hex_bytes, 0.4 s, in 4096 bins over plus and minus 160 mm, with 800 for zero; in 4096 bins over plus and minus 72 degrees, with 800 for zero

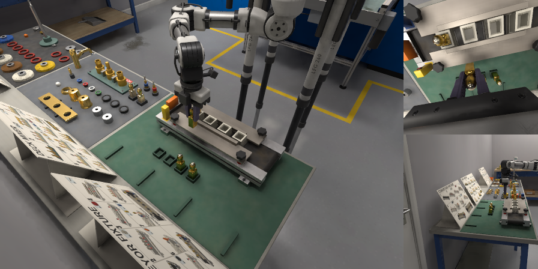R -32 547 603, -1 100 0, 78 0 -63, 21. Base. Camera 715, 0 73 69, 100 0 0

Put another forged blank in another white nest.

B4089582C800800800FED800800800
